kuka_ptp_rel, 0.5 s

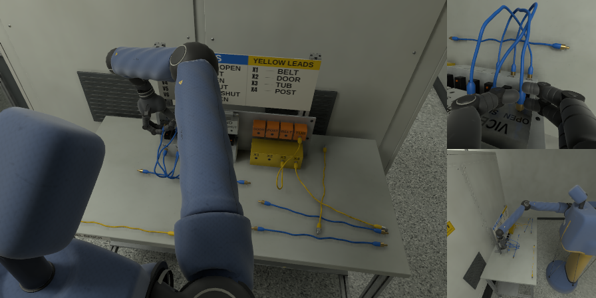R joints 106 -11 -128 59 -76 29 63, 890 114 145, -1 -24 -97, -5 97 -24, 4, tips 0 -15 157, 15 9 161, -15 14 160. Torso joints 761. Base. Camera -105 -270 1073, 70 10 -71, 14 -99 0

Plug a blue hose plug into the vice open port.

PTP_REL {A1 -0.70, A2 -1.13, A3 -1.22, A4 -3.29, A5 -0.21, A6 0.99, A7 -2.06}
GRIP(0.0)
